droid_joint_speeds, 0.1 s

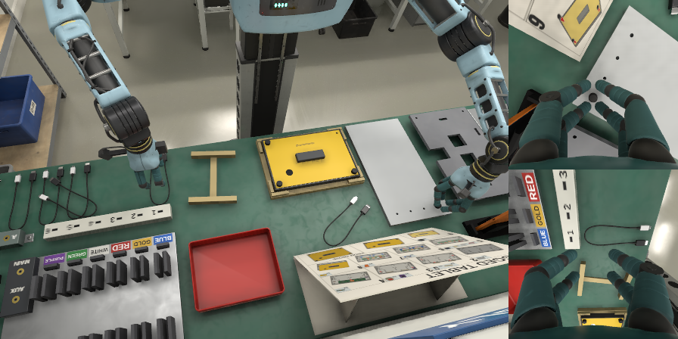R joints 75 90 -98 113 81 -69 -155, 364 -418 941, -1 0 -100, -100 1 1, 42, tips 19 -30 131, 19 29 131, -19 29 131, -19 -29 131. L joints 51 44 -59 55 -103 69 -147, 565 359 862, 11 -19 -98, -87 -50 0, 5, tips 19 10 131, 19 -11 131, -19 -11 131, -19 10 131. Torso joints 799. Base. Camera 797 -282 1631, -49 15 -86, 22 98 5

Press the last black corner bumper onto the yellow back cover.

[0.00, 0.00, 0.00, 0.00, 0.00, 0.00, 0.00, 0.62, 0.000, 0.000, 0.000, 0.000, 0.000, 0.000, 0.000, 0.000, 0.000, 0.000, 0.000, 0.000, -0.02, 0.01, 0.00, 0.03, 0.00, -0.01, 0.02, 0.96, 0.000, 0.000, 0.000, 0.000, 0.000, 0.000, 0.000, 0.000, 0.000, 0.000, 0.000, 0.000, 0.000, 0.000, 0.000, 0.00]
